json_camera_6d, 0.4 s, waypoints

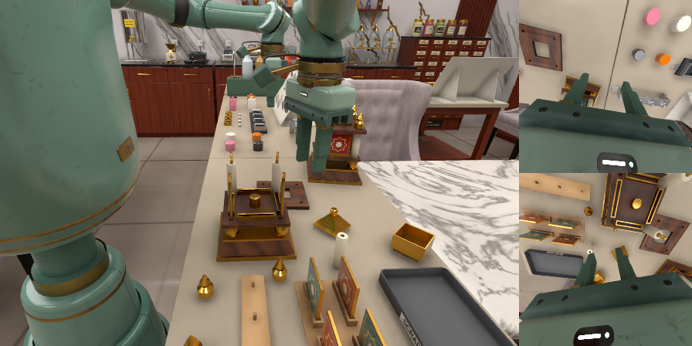R 84 -23 470, -2 89 45, -44 -41 80, 35. L 33 -216 852, -1 89 45, 0 -45 89, 59. Base. Camera 386, 2 -90 -44
{"right": {"position": [0.084, -0.023, 0.470], "rotation": [-0.899, 0.182, -0.398, -0.437, -0.412, 0.800], "gripper": 0.035}, "left": {"position": [0.033, -0.216, 0.852], "rotation": [-1.000, -0.013, -0.005, 0.001, -0.446, 0.895], "gripper": 0.059}, "base": [0.000, 0.000, 0.000]}

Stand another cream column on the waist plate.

{"right": {"position": [0.143, 0.071, 0.478], "rotation": [-0.833, 0.238, -0.499, -0.553, -0.375, 0.744], "gripper": 0.035}, "left": {"position": [0.033, -0.216, 0.852], "rotation": [-1.000, -0.013, -0.005, 0.001, -0.446, 0.895], "gripper": 0.059}, "base": [0.000, 0.000, 0.000]}
